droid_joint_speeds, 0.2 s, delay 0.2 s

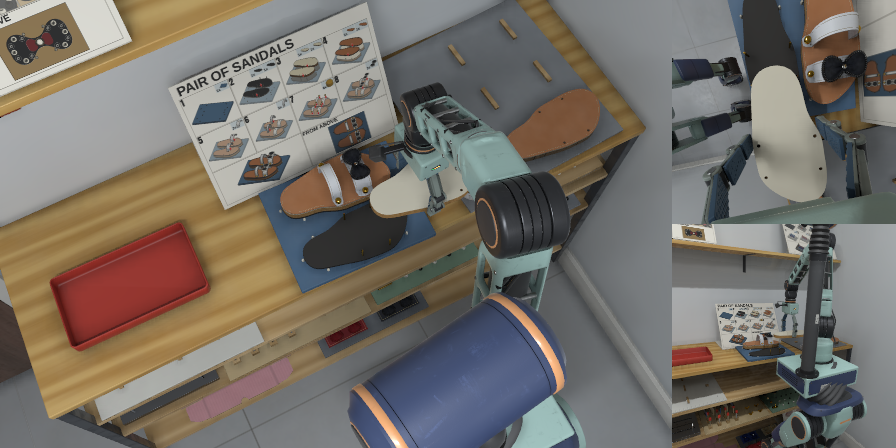R joints 33 11 22 120 -6 50 -100, 408 -88 130, 0 -1 -100, 100 4 0, 104. Torso joints 305. Base. Camera -124 277 1428, 38 -13 -92, -44 -90 -5

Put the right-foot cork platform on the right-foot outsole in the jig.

[-0.25, -0.04, 0.12, 0.08, 0.00, -0.03, 0.38, 0.33, 0.000, 0.000, 0.000, 0.00]
